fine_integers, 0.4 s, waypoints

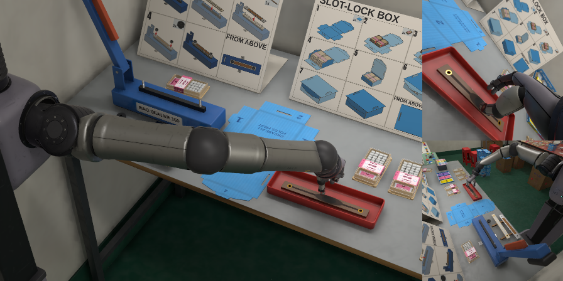R 440 -570 55, 0 0 -100, 100 1 0, 30, tips 12 18 104, 20 61 105, 5 61 105, -8 34 55. Camera -685 -938 1239, 64 39 -67, 49 -87 -3
44001,-56953,5523,-22087,-22327,-9,3023,1222,1794,10425,2009,6080,10521,517,6073,10511,-825,3408,5542

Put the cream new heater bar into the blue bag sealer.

43710,-50488,7903,-22126,-22307,-11,3208,1308,1774,10457,1964,6102,10589,517,6174,10511,-823,3408,5553
